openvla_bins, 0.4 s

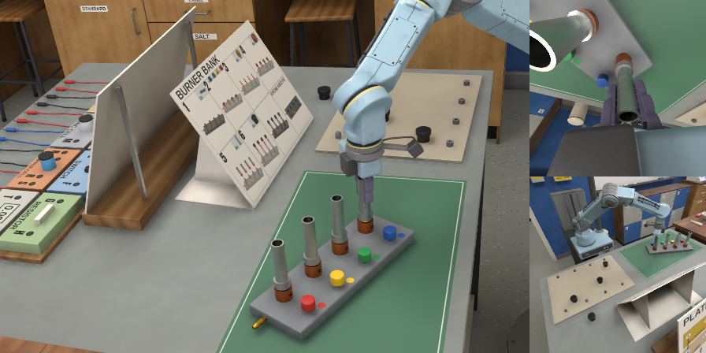R 190 34 1353, 11 85 52, -30 -47 83, 21. Base. Camera 860, -11 -85 -52

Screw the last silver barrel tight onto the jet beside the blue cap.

126 128 128 135 178 159 44 128 128 128
